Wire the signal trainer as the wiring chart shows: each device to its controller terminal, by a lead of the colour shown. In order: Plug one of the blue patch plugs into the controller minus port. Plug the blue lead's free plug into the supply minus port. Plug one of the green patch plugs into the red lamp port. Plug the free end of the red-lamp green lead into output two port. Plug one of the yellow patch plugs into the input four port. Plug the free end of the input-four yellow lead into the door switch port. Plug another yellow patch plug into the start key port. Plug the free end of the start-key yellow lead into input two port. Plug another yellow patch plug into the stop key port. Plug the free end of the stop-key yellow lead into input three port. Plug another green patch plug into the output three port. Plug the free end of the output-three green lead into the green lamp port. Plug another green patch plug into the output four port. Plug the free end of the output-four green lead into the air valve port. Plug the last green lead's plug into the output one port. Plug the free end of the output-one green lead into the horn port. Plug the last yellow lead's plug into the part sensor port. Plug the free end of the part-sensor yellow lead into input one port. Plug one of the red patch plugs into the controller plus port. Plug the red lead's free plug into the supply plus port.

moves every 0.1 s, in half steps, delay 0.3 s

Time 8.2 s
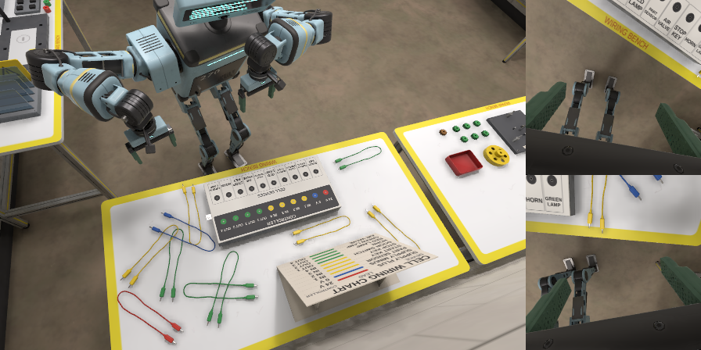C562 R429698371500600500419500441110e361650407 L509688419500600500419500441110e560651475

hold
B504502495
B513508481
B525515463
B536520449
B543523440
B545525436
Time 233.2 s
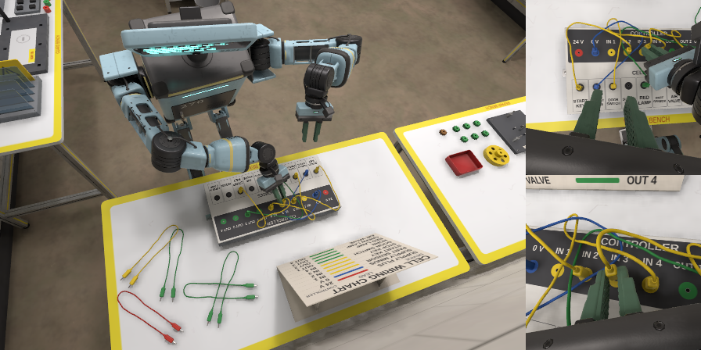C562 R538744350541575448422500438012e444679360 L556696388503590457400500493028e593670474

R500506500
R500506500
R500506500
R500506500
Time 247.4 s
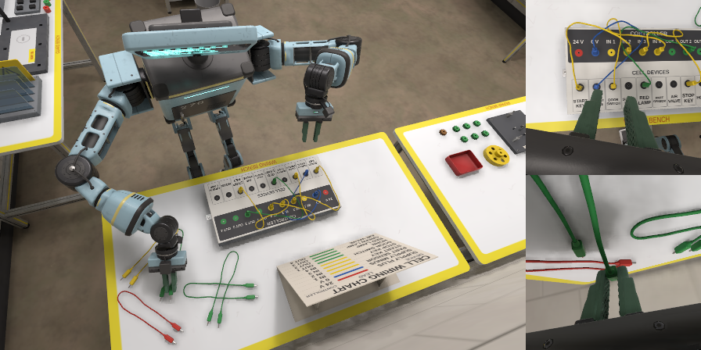C562 R443750271506565424600501509012e374694348 L556696388503590457400500493028e593671473

R512470514512468508500
R510474514512468508500
R510476516512468508500
R508478515512470508500
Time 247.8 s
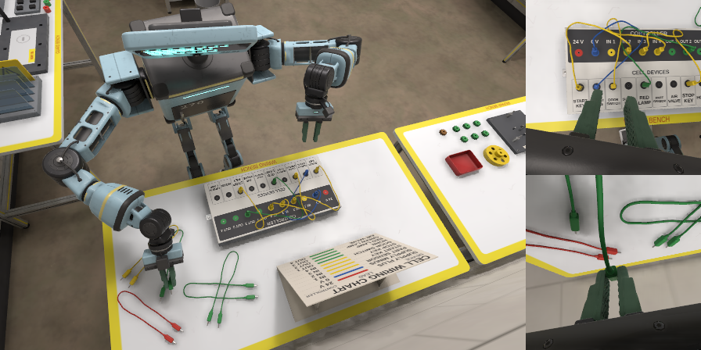C562 R446739274516571431596504527012e370687349 L556696388503590457400500493028e593671473

R508480515512470510500e499478502
R508480515512468510500
R509480518512468508500
R508482520514468509500
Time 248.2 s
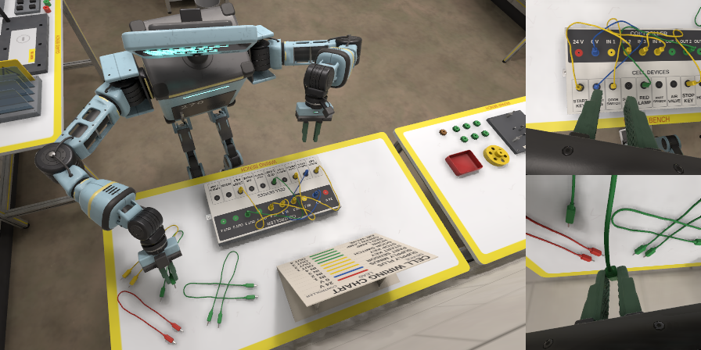C562 R448734277527578443587507550012e368683350 L556696388503590457400500493028e593671473

R507478517512468510500
R509478518510468509500
R508482520510468509500
R507484519509468511500
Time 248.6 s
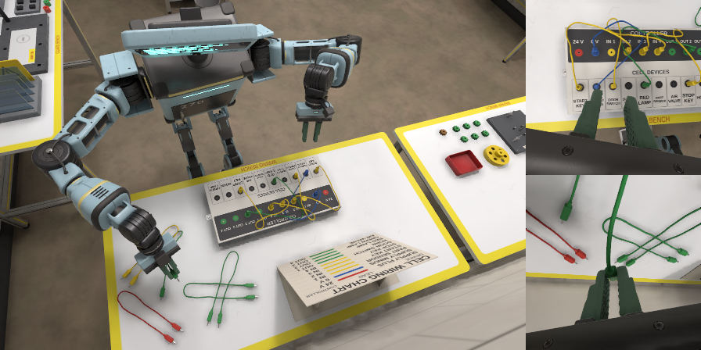C562 R449730281533584458572506569012e369680350 L556697388503590457400500493028e593671473

R508486520506468513500
R508488520505468512500
R508488520504468514500
R510490520502468513500
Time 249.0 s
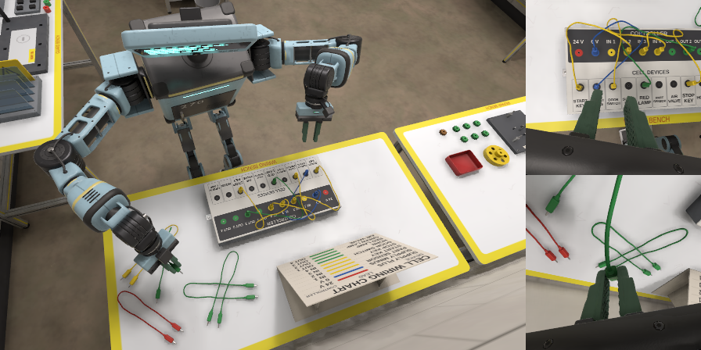C562 R451725286535590474550506587012e373678349 L556696388503590457400500493028e593671473

R510490520500468513500
R508492520500468515500
R508494520500468515500
R510496520498470514500
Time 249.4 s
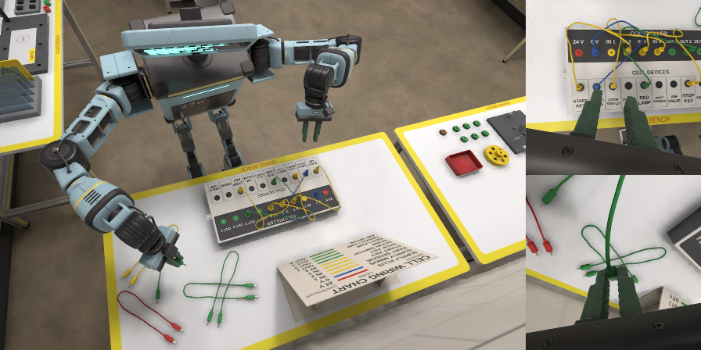C562 R453723290532593483529507595012e376677348 L556696388503590457400500493028e593671473

R510496520498470514500
R510496520496468513500e519484500
R510498520496468513500 Le500502500
R512498521496470513500e517488499
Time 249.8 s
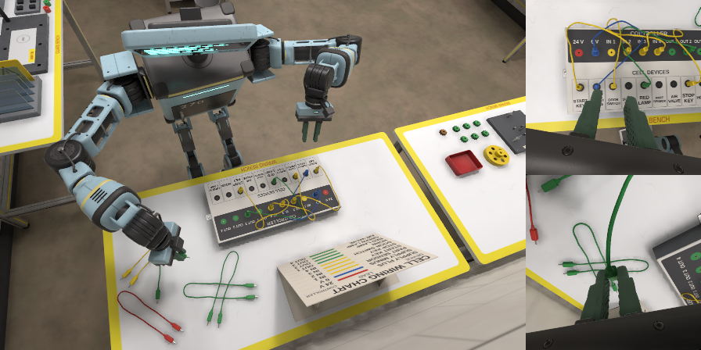C562 R455721294525596489505510599012e381675347 L556696388503590457400500493028e593671473

R510506522495470515500
R513488517492468512500
R508506520496470513500
R507500511498482508500
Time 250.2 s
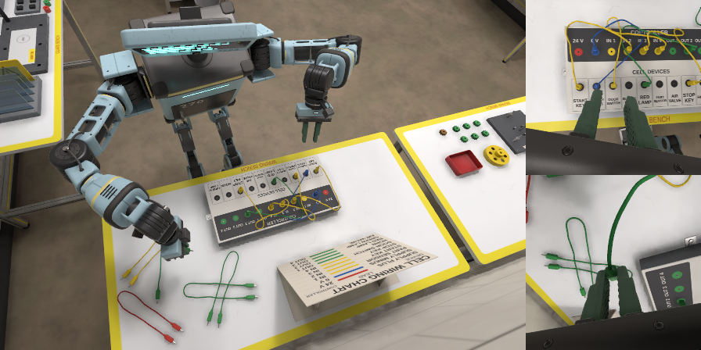C562 R457722299517598492480511597012e385674347 L556697388503591458400500493028e593671473

hold
hold
hold
hold
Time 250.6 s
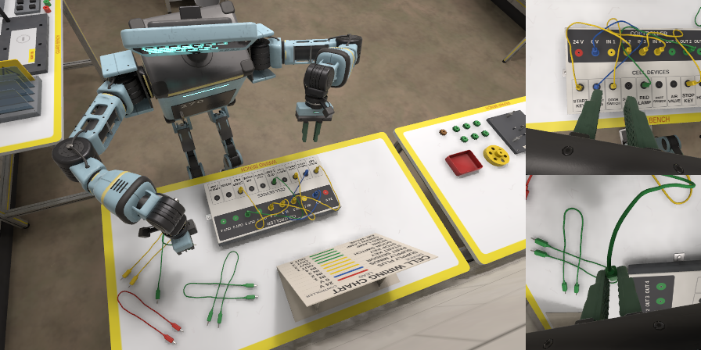C562 R460721302510599490460513591012e388671347 L556696388503590457400500493028e593670473

hold
hold
R503500509496486505500
R509498518494474513500
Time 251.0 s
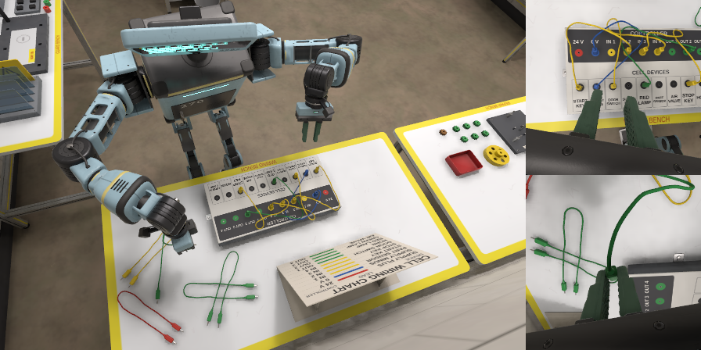C562 R460720302511599490460513591012e388671347 L556696388503590457400500493028e593670473

R512496521493468515500
R511498518495468515500
R511500518494470513500
R513500519494468513500
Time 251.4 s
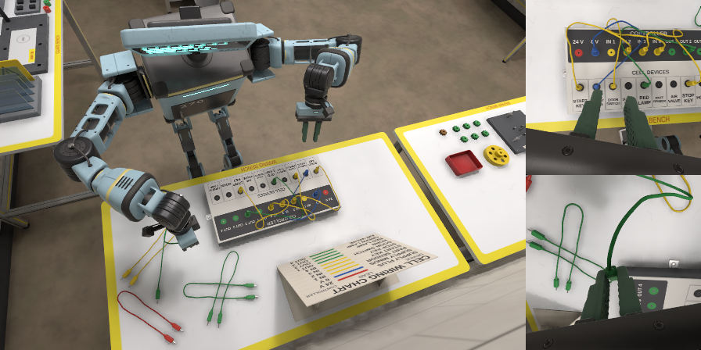C562 R461720304506599489448513584012e389670347 L556696388503590457400500493028e593670473

R513498519494468513500
R513498519492468512500
R513500519493468510500
R515500519493468510500
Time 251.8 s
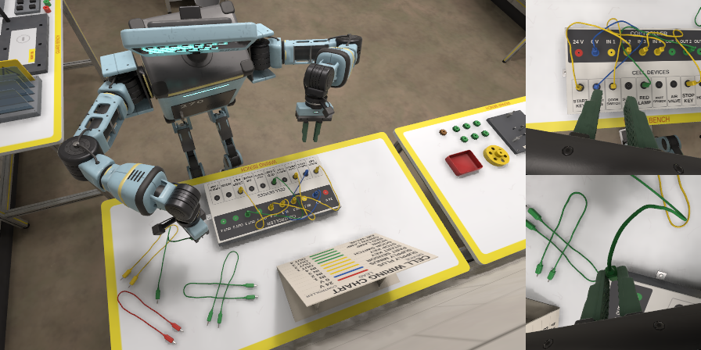C562 R464720308499599485428510569012e393669347 L556696388503590457400500493028e593670473

R515500518491470510500
R515502518489468507500
R517504518489468507500
R517504518489468507500
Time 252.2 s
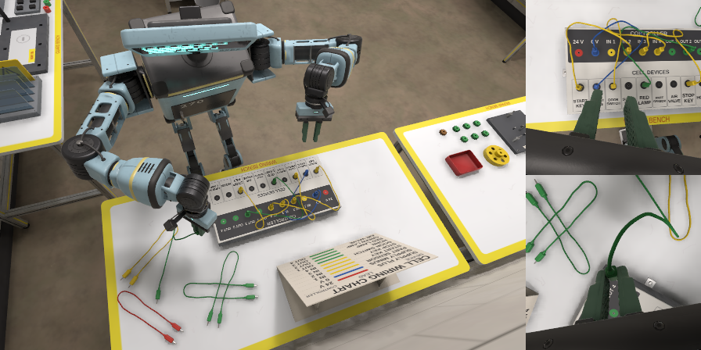C562 R467720312496597478413507549012e395668347 L556696388503590457400500493028e593670473

R517504518490468505500
R517504518489468503500e497492501
R519506519489468501500
R521508519487468500500
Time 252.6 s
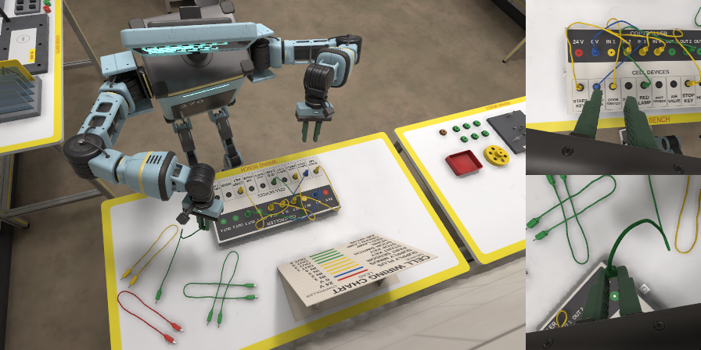C562 R471721316497595469404505526012e396667347 L556696388503590457400500493028e593670474

R521512519487468500500
R522506517488468498500
R522506517489468496500
R521508519487468496500
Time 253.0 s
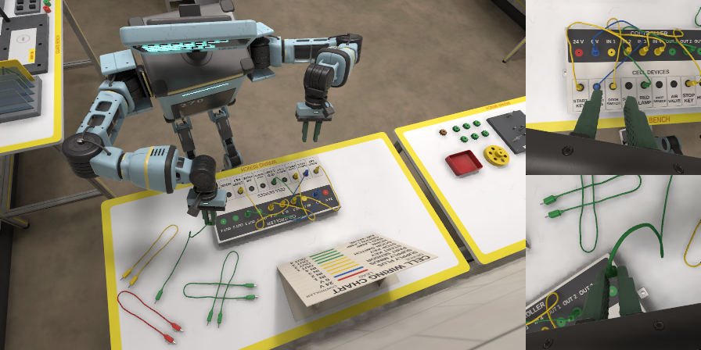C562 R475722320505592461400505501012e396666347 L556697388503590457400500493028e593670474

R521508519486468498500
R521508519486468498500
R523510520489468496500
R523510520489468496500
